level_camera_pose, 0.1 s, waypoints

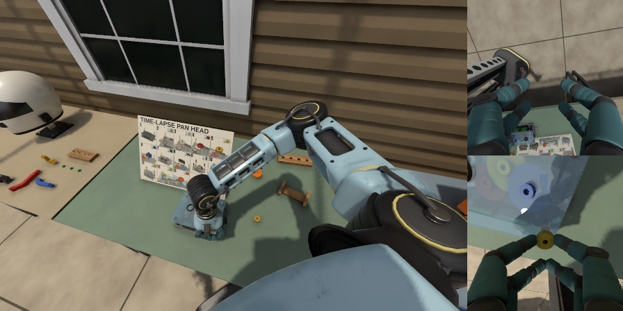R -72 587 183, 2 99 -12, 100 -1 5, 18, tips 18 -17 130, 19 17 131, -19 7 127, -19 -5 126. L -500 303 -155, 0 100 0, -91 0 42, 40, tips 19 28 131, 19 -28 131, -19 -28 131, -19 27 131. Base. Head -30 48. Camera 675, 0 74 67, 100 0 0
R482647296502599488600499505018t500500500i500500500m500500500r500500500 L375576211500600500409500542040t500500500i500500500m500500500r500500500 B500500500 E500500

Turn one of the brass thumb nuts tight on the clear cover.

R479647296493599490583500443004t500511496i500481492m500494497r500507497 L375576211500600501410500543040r500501500 E504500
